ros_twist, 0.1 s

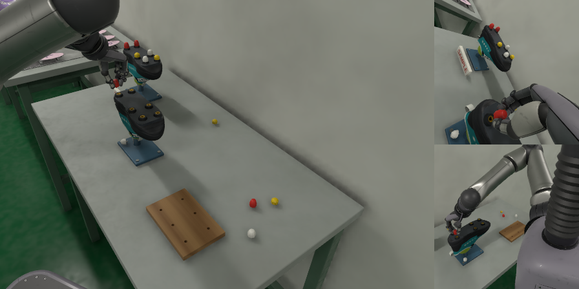R 439 -178 207, 0 0 -100, 99 -13 0, 10, tips 13 28 105, 20 51 105, 5 49 105, -8 36 46. Base. Camera -194 -743 619, 73 31 -61, 40 -92 2

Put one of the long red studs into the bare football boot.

twist: {linear: {x: 0.003, y: -0.002, z: -0.037}, angular: {x: 0.00, y: 0.00, z: 0.00}}
gripper: {position: 0.000}
thumb: {thumb_x: 0.000, thumb_y: 0.000, thumb_z: 0.000}
index: {index_x: 0.000, index_y: 0.000, index_z: 0.000}
middle: {middle_x: 0.000, middle_y: 0.000, middle_z: 0.000}
ring: {ring_x: 0.000, ring_y: 0.000, ring_z: 0.000}
cmd_vel: {linear: {x: 0.000, y: 0.000}, angular: {z: 0.00}}
